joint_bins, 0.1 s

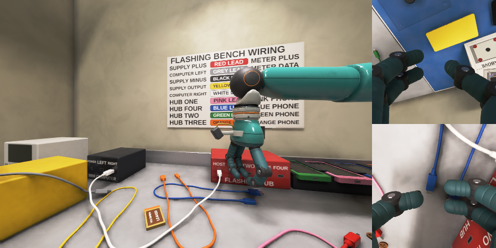R joints 63 86 -35 129 90 -92 76, 389 -291 50, 0 0 -100, 96 -29 0, 21, tips 0 -20 129, 12 18 130, -12 18 130. L joints 102 129 -58 127 -68 91 144, 336 436 235, 19 9 -98, -44 90 0, 24, tips 0 21 146, 12 -20 147, -12 -20 147. Torso joints 406. Base. Head -25 0. Camera 180 -38 187, 91 -42 0, -42 -91 0

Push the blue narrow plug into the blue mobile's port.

125 127 126 128 124 130 135 43 128 128 128 128 128 128 128 128 128 128 128 128 128 128 128 128 48 128 128 128 128 128 128 128 128 128 128 128 128 128 128 128
